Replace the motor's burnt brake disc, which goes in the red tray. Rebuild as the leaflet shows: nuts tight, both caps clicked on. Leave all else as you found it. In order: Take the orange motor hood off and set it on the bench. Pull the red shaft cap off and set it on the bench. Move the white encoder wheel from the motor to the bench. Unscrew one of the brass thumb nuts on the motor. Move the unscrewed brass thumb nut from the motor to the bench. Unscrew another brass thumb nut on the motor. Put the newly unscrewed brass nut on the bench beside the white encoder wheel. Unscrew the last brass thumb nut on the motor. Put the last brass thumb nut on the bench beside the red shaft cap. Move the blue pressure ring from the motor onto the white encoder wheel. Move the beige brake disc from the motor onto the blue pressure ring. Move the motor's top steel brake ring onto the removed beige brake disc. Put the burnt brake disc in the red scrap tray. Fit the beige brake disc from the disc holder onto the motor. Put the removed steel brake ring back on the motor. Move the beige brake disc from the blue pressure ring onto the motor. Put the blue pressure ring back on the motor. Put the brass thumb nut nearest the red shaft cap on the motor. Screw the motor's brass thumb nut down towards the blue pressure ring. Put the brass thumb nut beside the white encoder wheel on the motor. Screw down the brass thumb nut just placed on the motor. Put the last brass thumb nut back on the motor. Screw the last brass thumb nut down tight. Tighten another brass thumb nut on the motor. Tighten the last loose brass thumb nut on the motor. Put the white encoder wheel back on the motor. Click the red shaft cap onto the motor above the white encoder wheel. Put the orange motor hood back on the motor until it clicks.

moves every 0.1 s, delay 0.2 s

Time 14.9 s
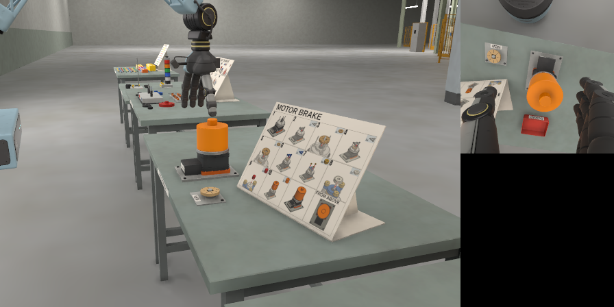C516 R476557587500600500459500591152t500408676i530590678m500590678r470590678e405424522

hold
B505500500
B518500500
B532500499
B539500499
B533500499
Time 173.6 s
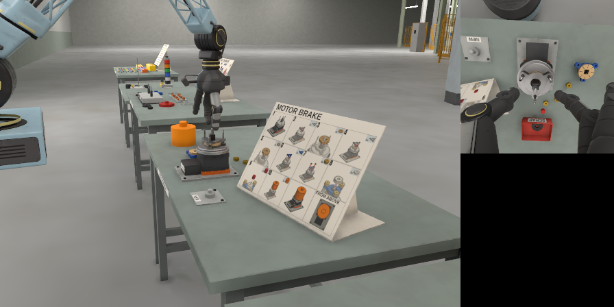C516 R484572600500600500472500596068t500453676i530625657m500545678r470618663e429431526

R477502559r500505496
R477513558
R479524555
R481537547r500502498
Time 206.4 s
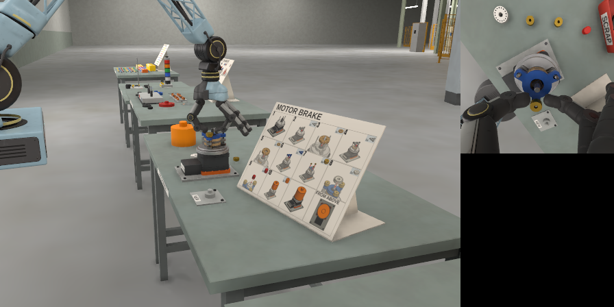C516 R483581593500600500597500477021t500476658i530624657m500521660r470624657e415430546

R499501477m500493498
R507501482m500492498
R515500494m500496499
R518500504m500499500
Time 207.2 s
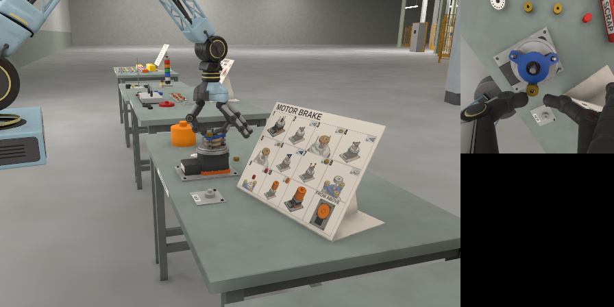C516 R484581586499600500597501478026t500471659i530624657m500520660r470624657e416429543

R486501506
R482500496t500502499
R485500485t500499500
R491500478m500499500
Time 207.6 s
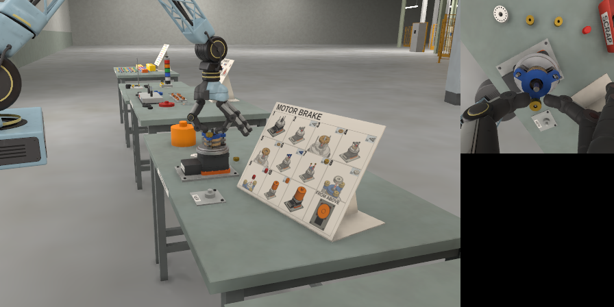C516 R483581593500600500597500477021t500477658i530624657m500521660r470624657e415430546

R499501476m500494498
R507501482m500493498
R515501494
R517500504m500499500
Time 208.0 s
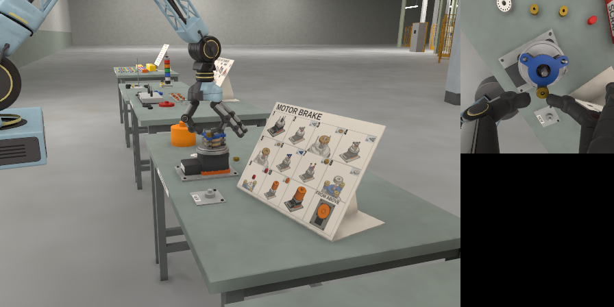C516 R479581586500600500597500477024t500476658i530624657m500524661r470624657e413427542

R513500515
R509500523
R503502525t500506499
R496503517t500507498m500501500
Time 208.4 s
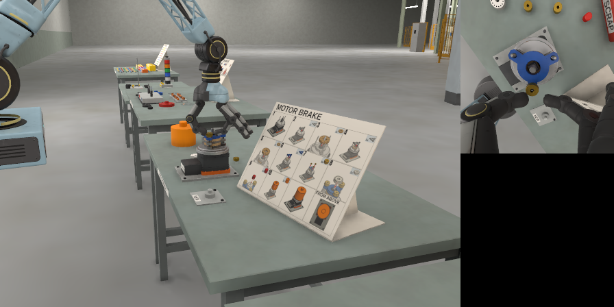C516 R484581585499600500597501478026t500471659i530624657m500521660r470624657e416429543

R491501500
R492499487t500501499
R496499486
hold
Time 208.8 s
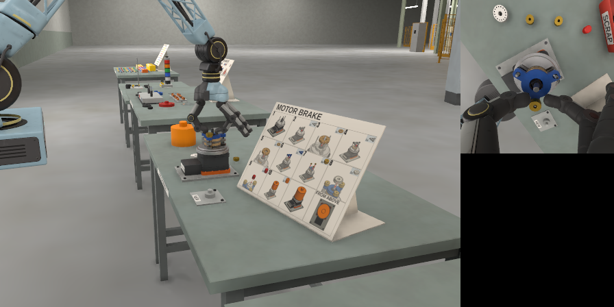C516 R483582592500600500597500477021t500477658i530624657m500521660r470624657e416430546

hold
hold
R500489499t500498500m500501500
R500480502500499500500
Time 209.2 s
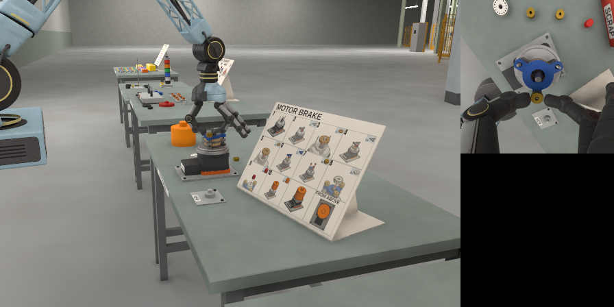C516 R482582589500600500597500477022t500477657i530624657m500522660r470624657e415429544

R501478516500494500500
R503485533500487500500
R504496552500477500500
R504506564500470500500
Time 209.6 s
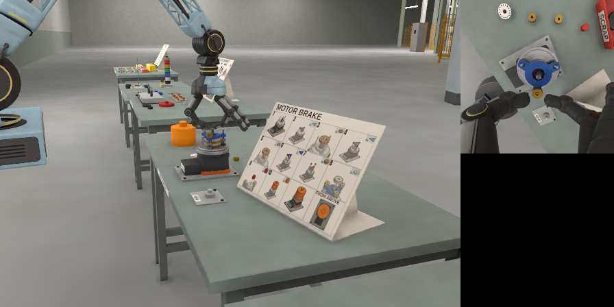C516 R482575591500600501598500480024t500475657i530624657m500523660r470624657e413427543

R505518567500464500500
R505530564500462500500
R504543554500462500500
R503553544501464500500
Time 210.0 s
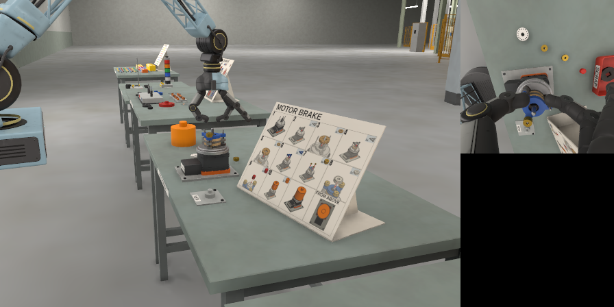C516 R484577615500600500598500520025t500475657i530624657m500523660r470624657e418436552

R502559529501470499500
R501557517502477499500
R500544508502487499500
R500530502
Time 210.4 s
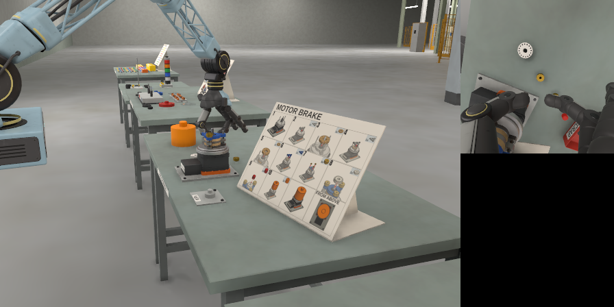C516 R486597633499600499576502565025t500475657i530624657m500523660r470624657e430455563

R500515500
hold
hold
hold
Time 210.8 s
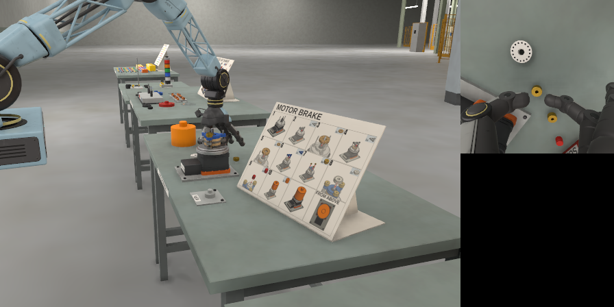C516 R486610635500600500568500573025t500475657i530624657m500523660r470624657e434464567

hold
R500509499
R500516499
R500514499
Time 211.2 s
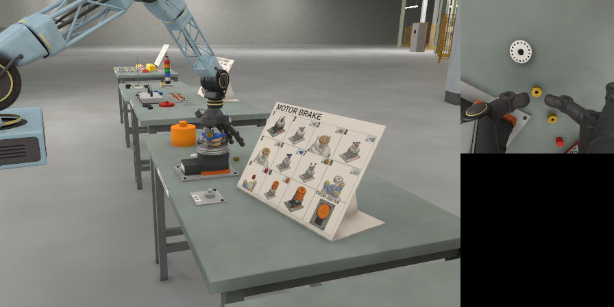C516 R486611635500600500569500573025t500475657i530624657m500523660r470624657e434464567

R500504500
hold
hold
R500501500t500502500m500499500
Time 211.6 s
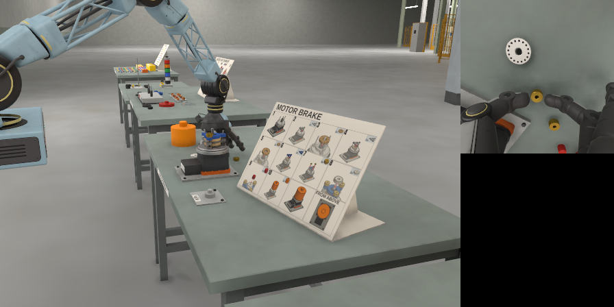C516 R486615635500600500569500573025t500475657i530624657m500523660r470624657e435466568

R500501500t500506500m500495500
hold
Rm500495500
Rt500503500m500495500
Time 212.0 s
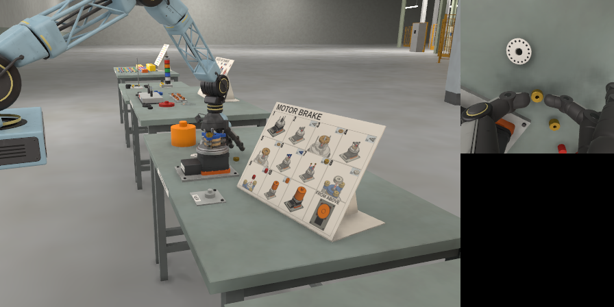C516 R486615635500600500569500573022t500476657i530624657m500522660r470624657e435466568

Rt500498500m500499500
Rt500501498i500497503m500495497r500497503
Rt500503497i500493506m500492495r500494505
Rt500503498i500493506m500493496r500493506
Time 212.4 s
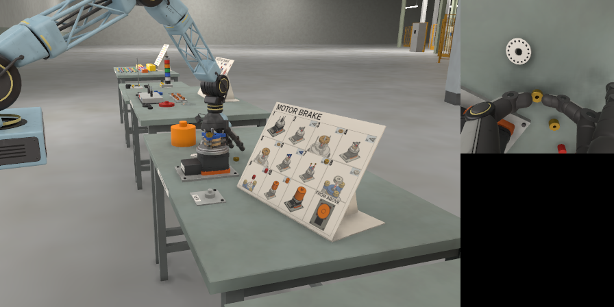C516 R486615635500600500569500573015t500479658i530624657m500518660r470624657e435466568

Rt500505498i500492506m500492497r500492506
Ri500492506m500491496r500492506
R500498500t500506497i500492506r500492506
R500490500i500492505r500492505
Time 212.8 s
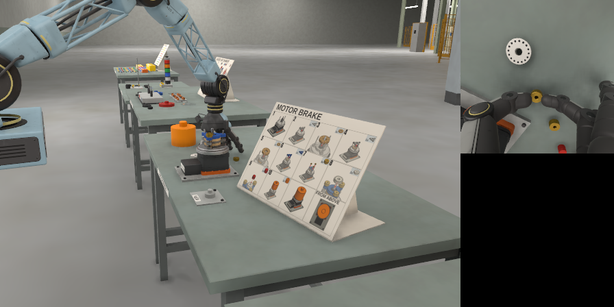C516 R486615635500600500569500573015t500479658i530616664m500517660r470616664e435466568

R500482500t500507497i500492505m500491496r500492505
R500484500i500492505r500492505
R500492500i500492505r500492505
Ri500493504m500490495r500492504
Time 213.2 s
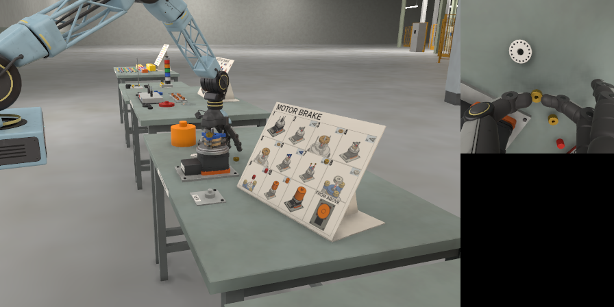C516 R486611635500600500569500573015t500479658i530606670m500517660r470607670e434464567

Rr500493503
R499498499500499500500
R499486500500495500500i500498501r500497502
R499470499500490500500e500484486
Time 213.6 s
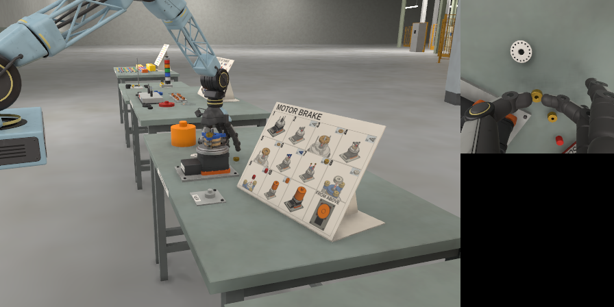C516 R486610635500600500569500573015t500479658i530599675m500517660r470597675e434463567

R499450496500481500500
R499439491500474500500
R497435485500468501500
R494439477499466501500
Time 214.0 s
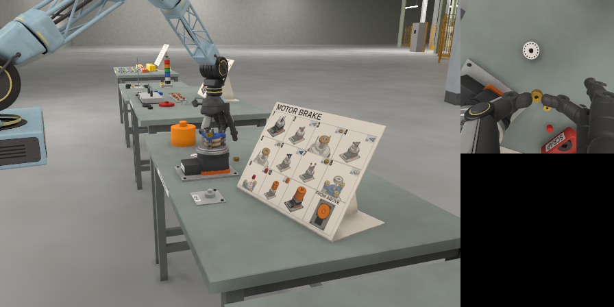C516 R486592634500600501549499587015t500479658i530598676m500517660r470595677e432452558

R491449464499467501500
R487462454499469500500
R486483449499474501500
R488500452499481501500
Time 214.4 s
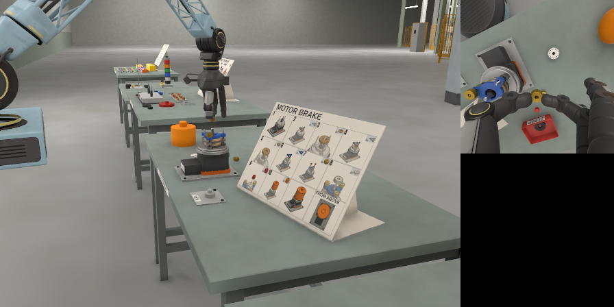C516 R482573623500600500509500600015t500479658i530598676m500517660r470595677e430441545

R492512465499489501500
R494514478
R497510490
hold
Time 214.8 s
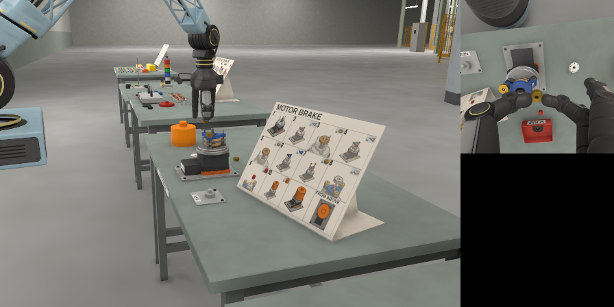C516 R478573606500600500485500599015t500479658i530597676m500517660r470595677e427431532

hold
hold
R500505500
R501511499
R501515499
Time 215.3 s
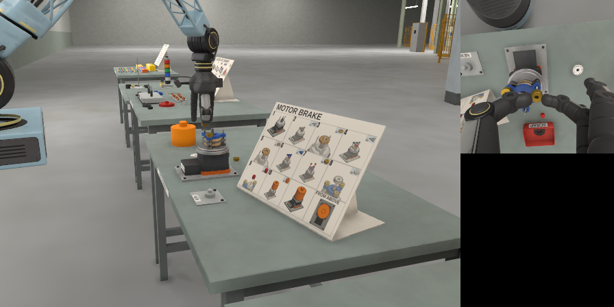C516 R477575605500600499485500599015t500479658i530597676m500517660r470595677e427431531

R501513499500503500500
R500508499500517500500
R500502499500532500500
R500501499500540500500
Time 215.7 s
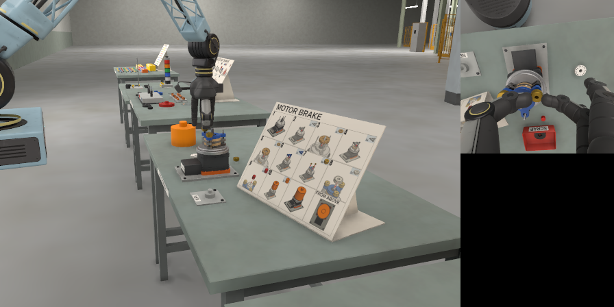C516 R478580605500600499487501599014t500479658i530597676m500517660r470595677e429434533

R500501499500542500500
R500501499500543500500
R500501499500540500500
R500501500500525499500
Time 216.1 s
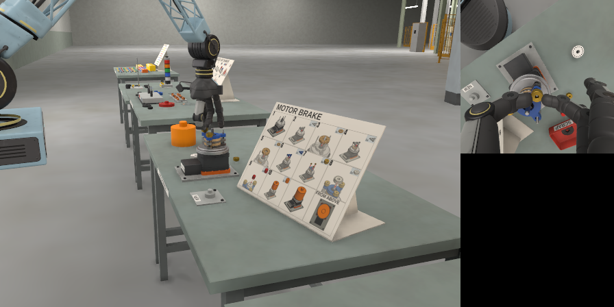C516 R478580605499600500537500593015t500480658i530597676m500518660r470595677e425433538

R500501500500510499500
hold
hold
R500502500t500504498i500499500m500492497
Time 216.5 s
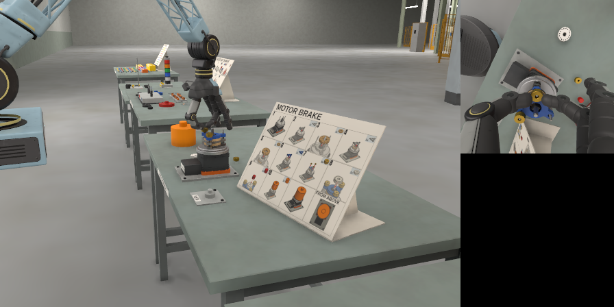C516 R478580605500600500569500573015t500479658i530597676m500518660r470595677e421432541

Rt500501499m500497499
Rt500499500i500501500m500501500
Ri500501500
Rt500499500m500502500
Rt500498500
Rt500497500m500503500
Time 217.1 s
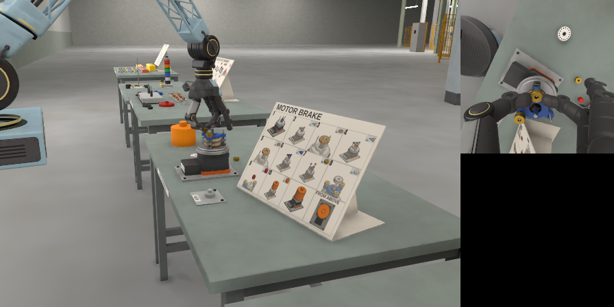C516 R478581605500600500569500573018t500478658i530598676m500519660r470595677e421432542

R501501499
R507502493i500509495m500502500r500510495
R512502489i500515491r500517491
R511502497i500516490r500521487
R505501511i500514490r500517488
R494500519i500512490r500510492
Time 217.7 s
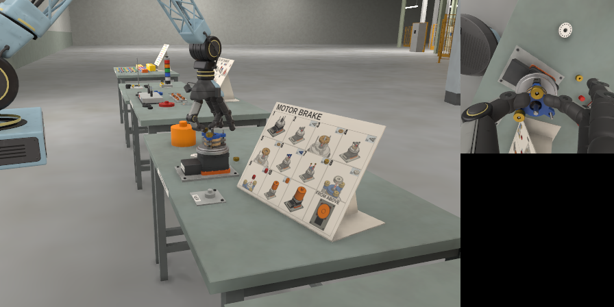C516 R480581602500600500569500573022t500476657i530605672m500521660r470604673e422432541

R486500518500500500500t500501500i500510492r500509493
R480501514t500506499r500505496
R481501505r500505496
R487500491t500507499
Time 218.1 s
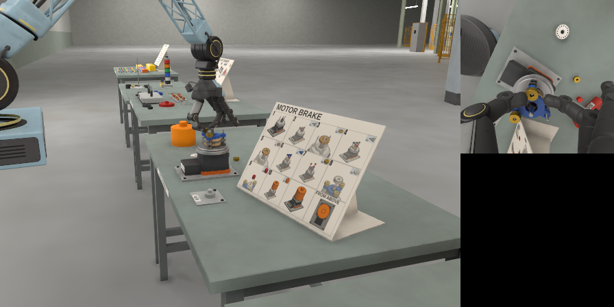C516 R478581607499600500569500573027t500471659i530623659m500521660r470621661e422433544

R495499482t500502499
R506500480r500502498
R515501481t500499500i500500499
R520502485m500493498
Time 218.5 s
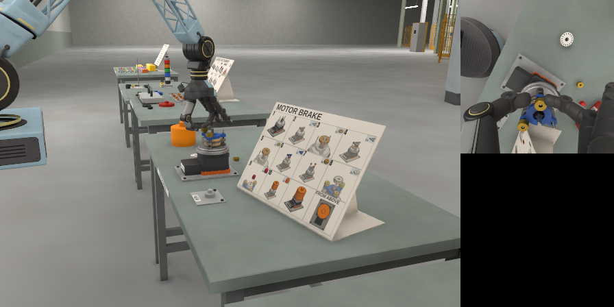C516 R473581605500600500568500573023t500478658i530624658m500524661r470622659e419431542

R519502494i500501499m500491498r500503497
R513501510m500493498
R505500519m500499499
R494500520m500501500
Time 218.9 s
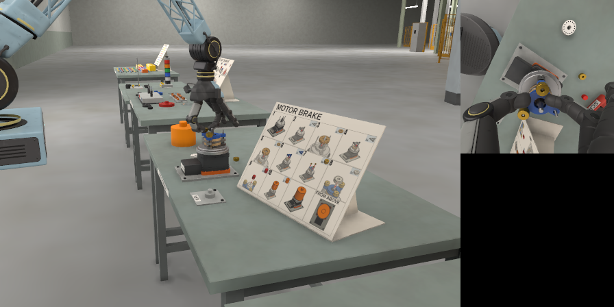C516 R480582600500600500569500573022t500477657i530624657m500522660r470622659e423432540

R485499519
R478501515
R479501506t500506498
R486501491t500506498
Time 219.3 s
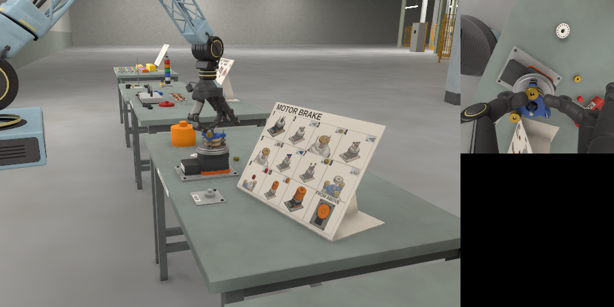C516 R479581606499600500569501573026t500471659i530625657m500521660r470622659e423434543

R495499481t500502499
R506499479
R516499480t500499501
R523501485m500493498
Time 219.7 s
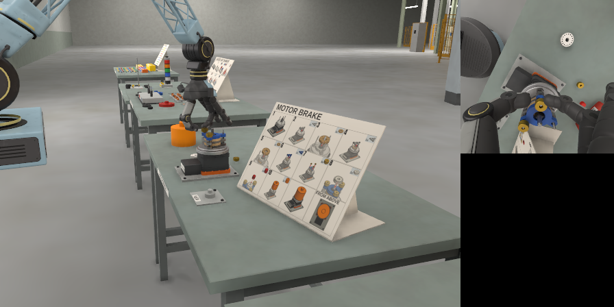C516 R473581605500600500568500573023t500477657i530625657m500523661r470622659e419431542

R521502495m500490497
R514501510m500493498
R505499519m500499500
R494499520
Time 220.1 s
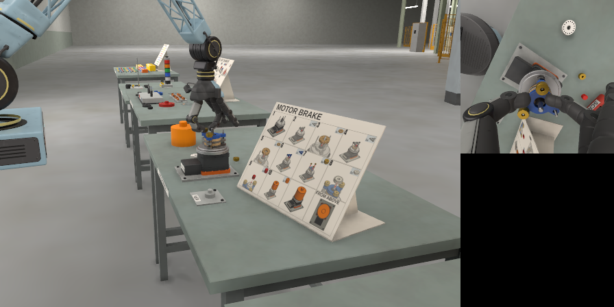C516 R480581600500600500569500573022t500476658i530625657m500522660r470622659e423432540

R486499519t500501499
R479500516m500501500
R479501506t500507497
R486502492t500507497
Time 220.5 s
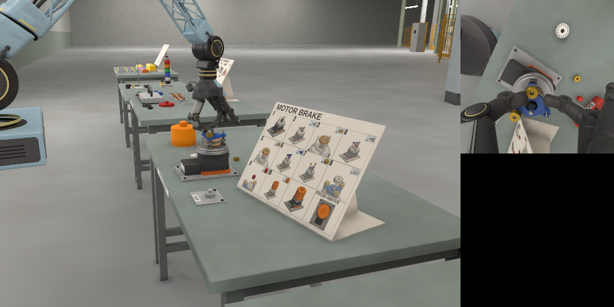C516 R480581606499600500569501573027t500471660i530625657m500521660r470622659e423434543

R495500482t500502499
R506499480
R515500481t500499501
R520502486m500494498
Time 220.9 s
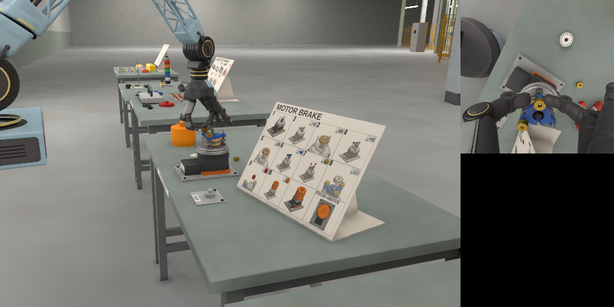C516 R473581606500600500569500573022t500477657i530625657m500523660r470622659e419431543

R519502495m500492498
R513501509
R505499518m500499500
R493500520m500501500
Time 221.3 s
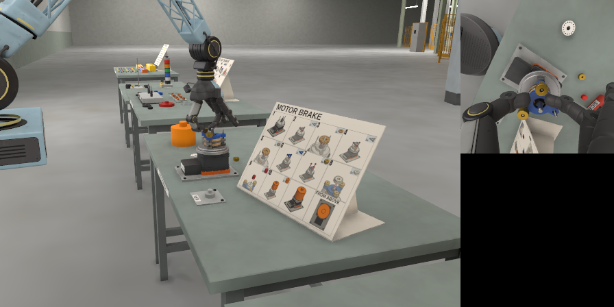C516 R481581601500600500569500573022t500476658i530625657m500521660r470622659e423433540

R485501519
R479502514t500505498
R480502505t500507498
R487502491
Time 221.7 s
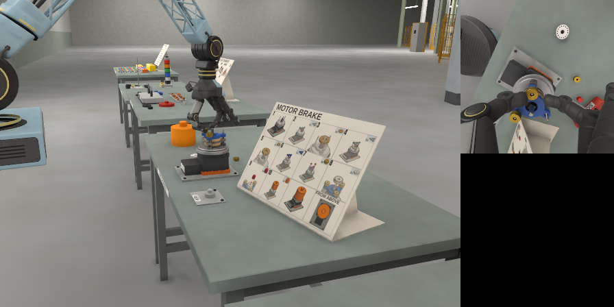C516 R478581607499600500569501573027t500471659i530625657m500521660r470622659e421433544

R495500482t500502500
R506500479
R515501481t500499500
R521502485m500493498
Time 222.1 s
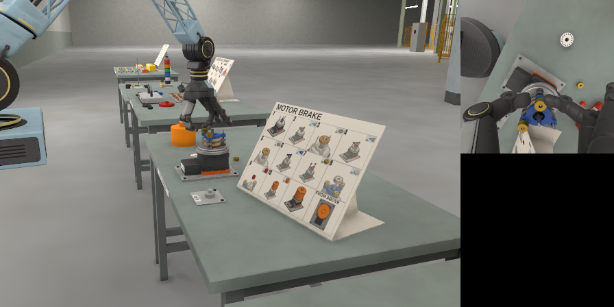C516 R473582606500600500569500573023t500477658i530625657m500523660r470622659e419431543

R521502495m500491498
R514500509m500492498
R506499518m500498499
R494499519m500501500
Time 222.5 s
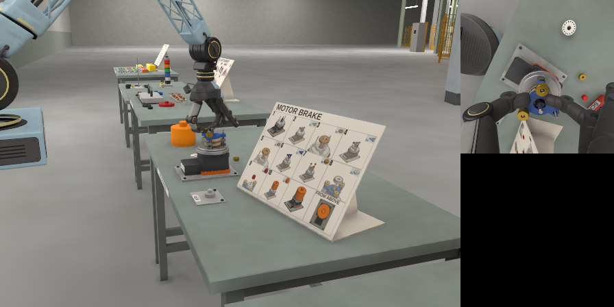C516 R480582600500600500569500573022t500476658i530625657m500522660r470622659e423432540

R486499518
R478500515t500504499
R478501506t500507498
R485501491t500506498
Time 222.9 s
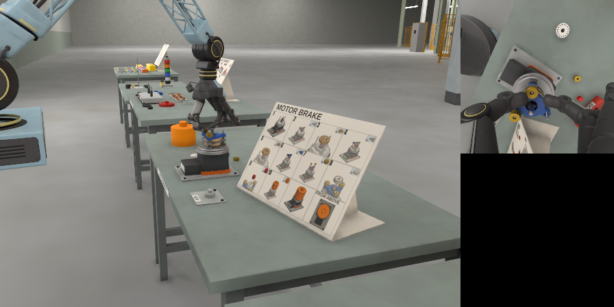C516 R480581606499600500569501573026t500471659i530625657m500521660r470622659e423434543

R495500481t500502499
R506499479
R516500480t500499500
R521501485m500493498
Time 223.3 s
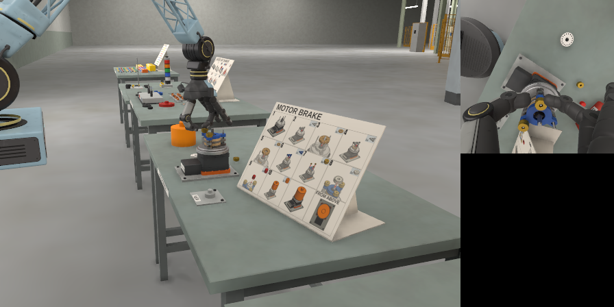C516 R473581605500600500568500573023t500477657i530625657m500524661r470622659e419431543

R520502494m500490498
R514501509
R505499518t500500501m500499500
R493500521
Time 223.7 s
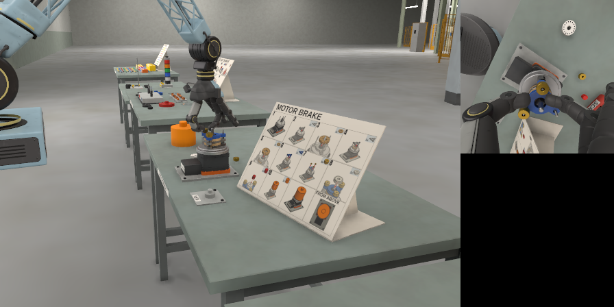C516 R480581600500600500569500573022t500476657i530625657m500522660r470622659e422432540

R485500519
R479502515t500504499m500501500
R481502506t500506498
R495501493t500505498
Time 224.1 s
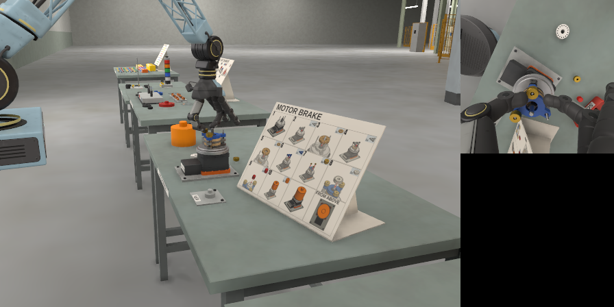C516 R478581607499600500569501573026t500471659i530625657m500521660r470622659e421433544

R509499486t500502499
R511500488
hold
Rt500499500
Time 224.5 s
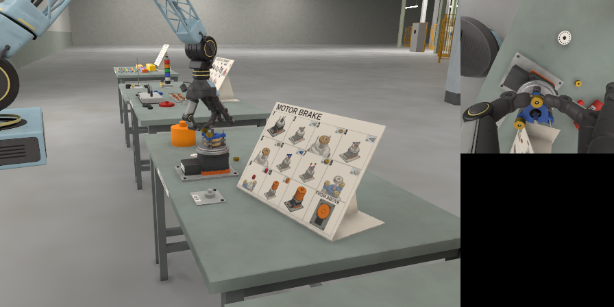C516 R477581605500600500569500573021t500477658i530625657m500521660r470622659e421432542

hold
R500498500t500498500m500502500
R500490499
R502480501500499500500
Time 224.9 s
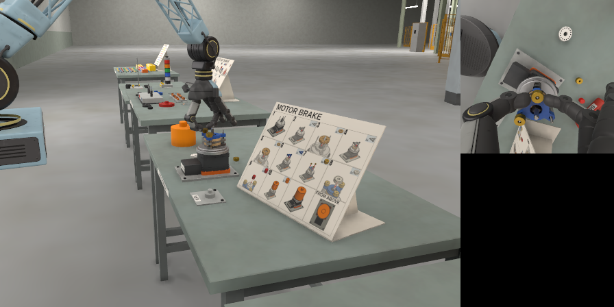C516 R477581604500600500569500573021t500476658i530625657m500521660r470622659e421432542

R511476509500494500500
R522478520500487500500
R536487533500477500500
R545497540500469500500
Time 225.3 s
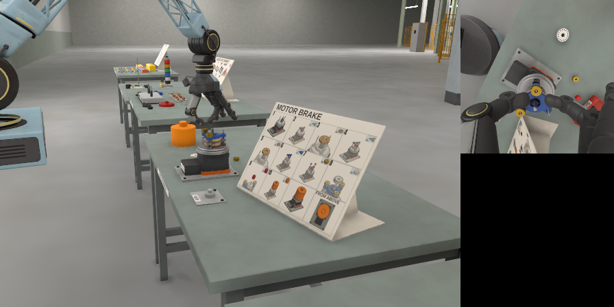C516 R479575605500600500566500575025t500475658i530625657m500523660r470622659e420430540

R545516540500465500500
R539533536500464500500
R529549528500464500500
R520559520501465499500
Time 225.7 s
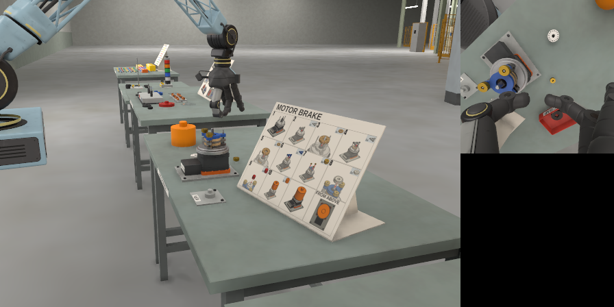C516 R495573620499600500532501595025t500475658i530625657m500523660r470622659e432443545

R512564513501470499500
R507561508502476499500
R503549504501485499500
R501534501501494499500e511521503
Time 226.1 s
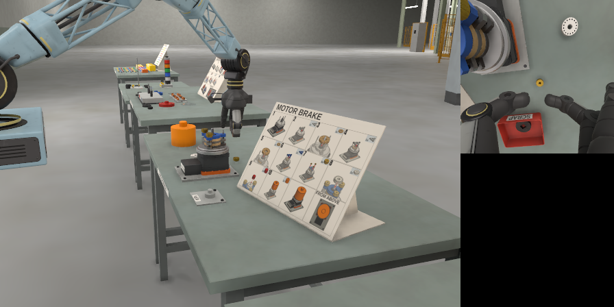C516 R505595629499600499484501599025t500475658i530625657m500523660r470622659e446464552

R499518501
hold
R500501499
hold
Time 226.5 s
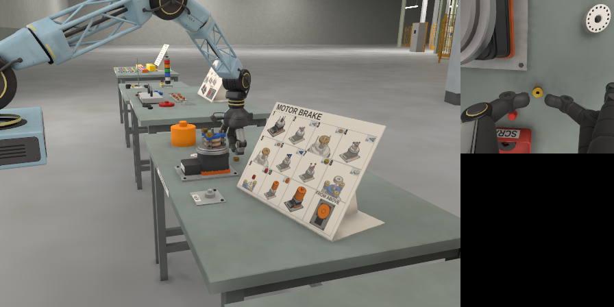C516 R506611630499600499471501596025t500475658i530625657m500523660r470622659e451474553

hold
R500500500
R500503501
R502511502
